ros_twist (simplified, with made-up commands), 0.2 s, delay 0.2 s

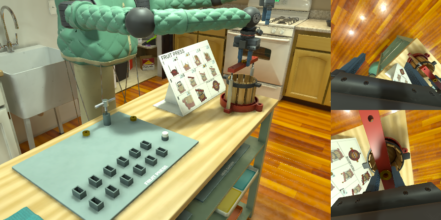R 872 131 220, 0 0 -100, 100 -1 0, 32. L 810 492 363, 0 0 -100, 51 -86 0, 110. Base. Camera 1396 -1097 615, -57 69 -45, 77 63 0

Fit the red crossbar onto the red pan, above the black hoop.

right_twist: {linear: {x: -0.002, y: 0.000, z: -0.018}, angular: {x: 0.00, y: 0.00, z: 0.00}}
right_gripper: {position: 0.000}
left_twist: {linear: {x: 0.000, y: 0.000, z: 0.000}, angular: {x: 0.00, y: 0.00, z: 0.00}}
left_gripper: {position: 0.110}
cmd_vel: {linear: {x: 0.000, y: 0.000}, angular: {z: 0.00}}
